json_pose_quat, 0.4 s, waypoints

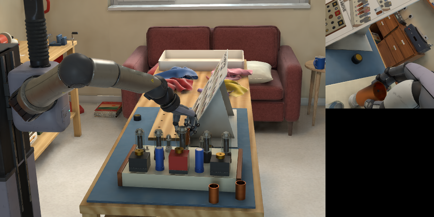R 525 -31 119, 1 4 -100, 86 50 2, 21, tips 12 23 104, 20 57 105, 5 57 104, -8 36 47. Base. Camera 668 -1572 718, -13 94 -31, 99 13 -3
{"arm": {"position": [0.525, -0.031, 0.119], "rotation": [0.007, -0.498, -0.867, -0.018], "gripper": 0.021, "thumb": [0.012, 0.023, 0.104], "index": [0.020, 0.057, 0.105], "middle": [0.005, 0.057, 0.104], "ring": [-0.008, 0.036, 0.047]}, "base": [0.000, 0.000, 0.000]}

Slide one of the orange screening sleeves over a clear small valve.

{"arm": {"position": [0.525, -0.031, 0.101], "gripper": 0.006, "thumb": [0.014, 0.040, 0.099], "index": [0.019, 0.047, 0.102], "middle": [0.005, 0.049, 0.102], "ring": [-0.008, 0.037, 0.047]}}
